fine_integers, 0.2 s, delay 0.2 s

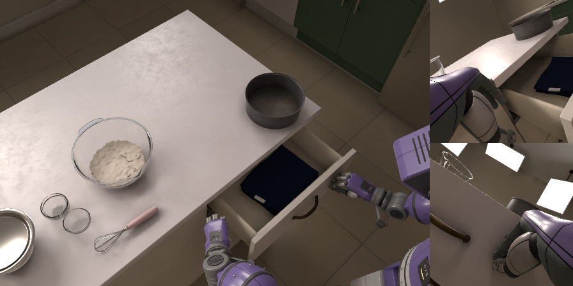R 125 -399 782, 61 -37 -70, 60 -36 71, 0, tips 15 38 124, 21 51 126, 4 49 124, -12 50 121. L 505 -150 904, -10 -29 -95, -24 93 -26, 45, tips 15 -17 124, 21 -77 125, 4 -77 125, -13 -78 121. Camera 510 310 2047, 3 -57 -82, -100 -5 0
12546,-39942,78223,20962,11851,4895,0,1509,3804,12447,2053,5079,12576,425,4895,12445,-1238,4951,12104,50499,-15039,90356,3459,-29531,4248,4542,1519,-1658,12432,2101,-7670,12499,379,-7730,12506,-1266,-7759,12131

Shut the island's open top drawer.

17491,-44934,78150,20231,11067,5276,0,1506,4459,12287,2058,4743,12395,444,4939,12425,-1269,5160,12175,50515,-15065,90326,3460,-29526,4241,4565,1512,-1591,12445,2103,-7653,12497,376,-7735,12505,-1198,-7689,12202
